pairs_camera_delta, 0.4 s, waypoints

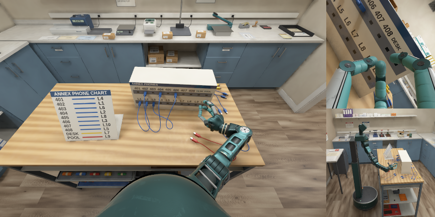R 236 -15 741, -37 -76 54, 83 -52 -17, 21, tips 0 -16 153, 25 15 152, 9 -5 134. Base. Head 0 50. Camera 688, 0 -64 -77

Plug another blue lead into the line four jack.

position x=+27 y=+2 z=-1 rotation rx=+8.7 ry=+17.8 rz=-18.8 index index_x=+0 index_y=+0 index_z=+1 middle middle_x=+0 middle_y=+0 middle_z=+0 | base forward=+0 left=+0 turn_left=+0.0
